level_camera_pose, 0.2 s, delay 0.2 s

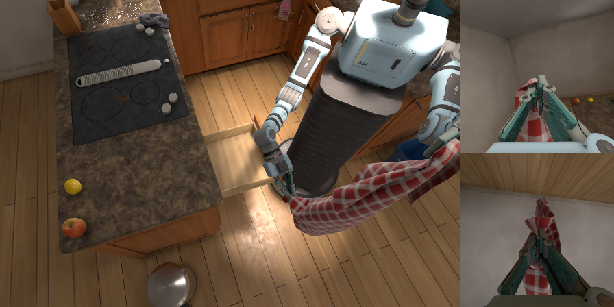R 212 860 253, 41 49 -77, 88 1 48, 2. L 347 363 188, -89 -7 -45, -46 20 87, 2. Camera 1970, 0 90 44, 100 0 0
R553715313541549423588501548002 L587591297411493455454520587002

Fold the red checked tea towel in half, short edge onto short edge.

R547713322542554427587501550000 L600608296407497464464518592000
